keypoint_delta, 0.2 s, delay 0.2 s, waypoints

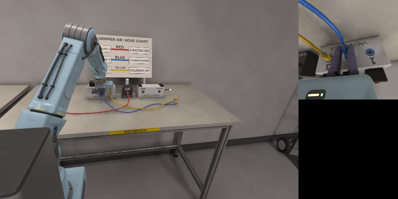R -280 413 939, -7 96 25, -97 -1 -23, 14. Base. Camera 472, 3 42 91, 100 -8 0

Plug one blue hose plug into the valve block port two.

R495499518486501497514501503 B500500500
